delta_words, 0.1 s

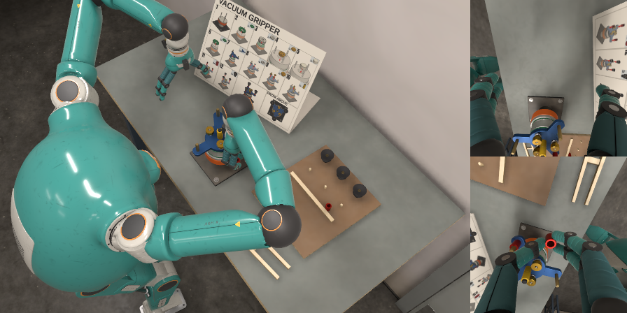R 2 1106 648, 0 100 1, -56 1 -83, 9, tips 0 -13 146, 12 13 146, -12 13 147. L -168 1120 931, -1 100 0, 82 1 57, 126, tips 0 84 140, 12 -83 141, -12 -83 141. Base. Camera 1284, 0 86 51, 100 0 0

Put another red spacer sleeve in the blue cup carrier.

R left 23 up 7 away 10 tipnear 1 cw 3 tipleft 1 close 9t500506498i500497499m500497498 L right 0t500501500i500501500m500500500 B500500500
